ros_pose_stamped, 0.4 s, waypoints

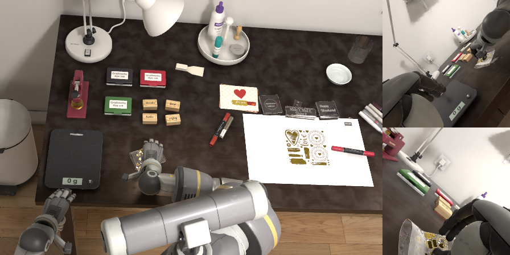R 606 -313 778, 33 -35 -88, 58 -66 48, 19, tips 13 25 103, 18 57 105, 3 57 105, -10 58 102, -23 59 92. L 579 41 884, 18 -33 -93, -44 82 -37, 81, tips 13 10 103, 18 -89 104, 3 -89 105, -11 -90 102, -24 -88 86. Camera -20 426 2360, 31 -48 -82, -72 -68 12
right_pose: {position: {x: 0.6063, y: -0.3130, z: 0.7779}, orientation: {x: 0.905, y: 0.344, z: 0.097, w: 0.229}}
right_gripper: {position: 0.0193}
right_thumb: {thumb_x: 0.0129, thumb_y: 0.0253, thumb_z: 0.1034}
right_index: {index_x: 0.0177, index_y: 0.0570, index_z: 0.1053}
right_middle: {middle_x: 0.0033, middle_y: 0.0573, middle_z: 0.1051}
right_ring: {ring_x: -0.0105, ring_y: 0.0577, ring_z: 0.1024}
right_little: {little_x: -0.0232, little_y: 0.0594, little_z: 0.0917}
left_pose: {position: {x: 0.5790, y: 0.0410, z: 0.8838}, orientation: {x: -0.238, y: 0.953, z: -0.184, w: 0.047}}
left_gripper: {position: 0.0806}
left_thumb: {thumb_x: 0.0126, thumb_y: 0.0103, thumb_z: 0.1033}
left_index: {index_x: 0.0177, index_y: -0.0890, index_z: 0.1043}
left_middle: {middle_x: 0.0034, middle_y: -0.0895, middle_z: 0.1053}
left_ring: {ring_x: -0.0105, ring_y: -0.0901, ring_z: 0.1021}
left_little: {little_x: -0.0236, little_y: -0.0879, little_z: 0.0857}

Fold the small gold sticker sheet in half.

right_pose: {position: {x: 0.6069, y: -0.3155, z: 0.7711}, orientation: {x: 0.927, y: 0.355, z: 0.059, w: 0.110}}
right_gripper: {position: 0.0282}
right_thumb: {thumb_x: 0.0122, thumb_y: 0.0159, thumb_z: 0.1056}
right_index: {index_x: 0.0177, index_y: 0.0568, index_z: 0.1053}
right_middle: {middle_x: 0.0033, middle_y: 0.0571, middle_z: 0.1052}
right_ring: {ring_x: -0.0105, ring_y: 0.0576, ring_z: 0.1024}
right_little: {little_x: -0.0233, little_y: 0.0591, little_z: 0.0917}
left_pose: {position: {x: 0.5797, y: 0.0412, z: 0.8841}, orientation: {x: -0.238, y: 0.953, z: -0.184, w: 0.046}}
